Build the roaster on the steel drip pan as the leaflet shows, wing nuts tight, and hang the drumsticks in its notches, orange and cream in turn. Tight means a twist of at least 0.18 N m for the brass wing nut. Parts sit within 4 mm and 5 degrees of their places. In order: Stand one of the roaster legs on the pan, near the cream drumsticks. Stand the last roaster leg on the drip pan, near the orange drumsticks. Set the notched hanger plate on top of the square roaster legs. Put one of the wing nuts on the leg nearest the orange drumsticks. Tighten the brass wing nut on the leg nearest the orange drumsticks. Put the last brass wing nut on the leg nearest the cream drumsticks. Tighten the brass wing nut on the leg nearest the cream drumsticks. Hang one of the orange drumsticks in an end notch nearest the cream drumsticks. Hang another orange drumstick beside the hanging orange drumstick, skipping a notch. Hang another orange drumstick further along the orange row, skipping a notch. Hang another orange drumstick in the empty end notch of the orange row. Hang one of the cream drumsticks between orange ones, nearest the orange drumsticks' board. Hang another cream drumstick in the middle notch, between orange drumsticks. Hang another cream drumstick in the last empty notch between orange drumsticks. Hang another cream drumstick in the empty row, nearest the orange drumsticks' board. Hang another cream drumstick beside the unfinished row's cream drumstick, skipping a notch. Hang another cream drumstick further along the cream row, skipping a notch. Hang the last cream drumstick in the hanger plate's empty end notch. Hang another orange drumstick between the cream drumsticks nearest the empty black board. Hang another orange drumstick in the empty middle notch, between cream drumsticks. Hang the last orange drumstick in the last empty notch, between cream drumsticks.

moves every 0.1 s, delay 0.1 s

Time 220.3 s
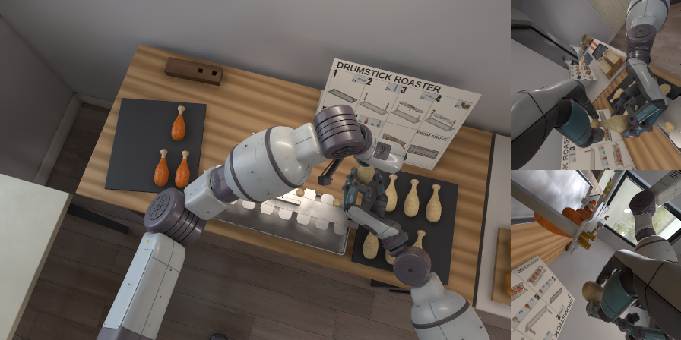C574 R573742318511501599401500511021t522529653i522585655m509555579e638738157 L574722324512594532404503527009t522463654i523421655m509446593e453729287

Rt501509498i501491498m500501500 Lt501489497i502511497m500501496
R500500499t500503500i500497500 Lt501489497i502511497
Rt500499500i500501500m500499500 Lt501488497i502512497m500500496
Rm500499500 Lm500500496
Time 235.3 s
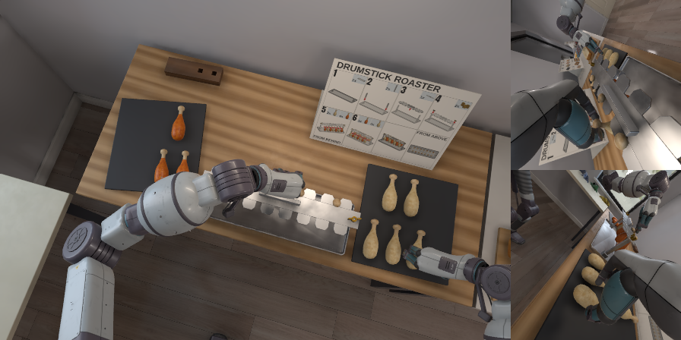C574 R623787267508597524405500533032t521522653i522594655m508554592e642727139 L523759322516583553404501528008t522463653i524424655m509444579e393756271

R499518499t500501500i500498500 L495500480
R500511500t500505500i500495500 L496501483
R500505500 L497503488t501491498i501509497
Rt500504500i501495500 L498503494t500497499i500503499
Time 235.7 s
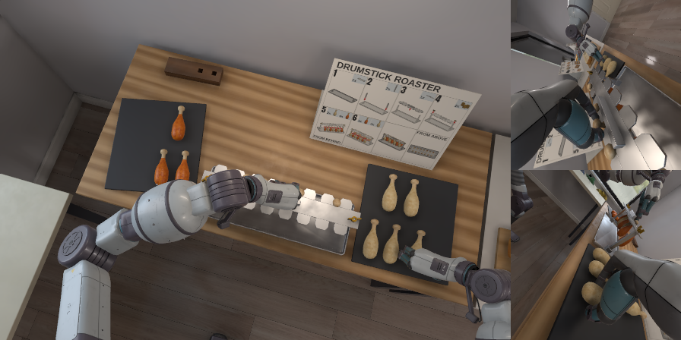C574 R622794267509597524407499537029t522523653i522592655m508554592e642728138 L521759314517585549404503528008t522463653i524424655m509444579e390758269

Rt500504500i501495500 Lt500501500i500499500
Rt500504500
Rt500499500i500496500 L500501500t500501500
Rt500503499i500497499 Lt500501500i500499500
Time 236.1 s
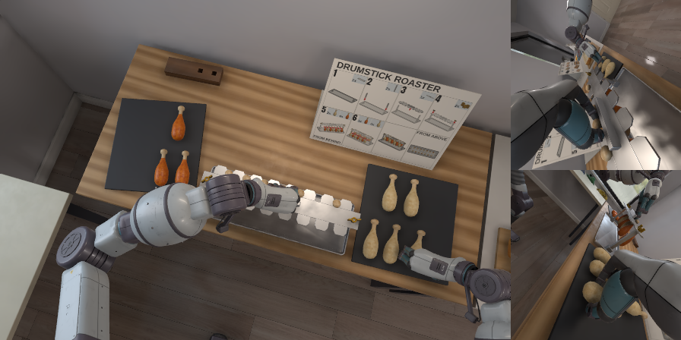C574 R622795267509597524407500537023t522527653i523587655m508554592e642728138 L520760312517585549404503527011t521464653i524422655m509444579e389759268

Rt500508498i500493498m500500497 L500499500t501503500i500497500
Rt501513498i501490498m500500496 L500492500t501507500i499492500m500501504
R500498500 L500483499t500505500m500500507
R501490500i502489498m500500496 L500474498t500502500i499496500m500500507
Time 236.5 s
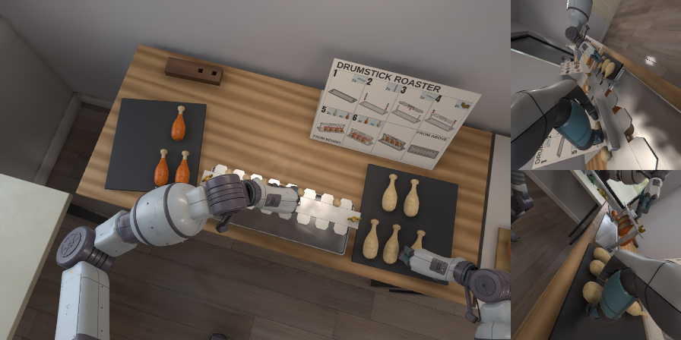C574 R622795267509597524407500537021t522528653i523585654m508554590e642728138 L520758312517586549404503528015t522468653i524419655m509444580e389758269

R500480500m500500496 L502469497m500500507
R496468503504499498500m500500496 L514467499498500501500m500500503
R492460506508498497500m500500496 L529469502497500501500t499500500i499499500m500500503
R487461510513497496500 L540470507496500501500m500500503
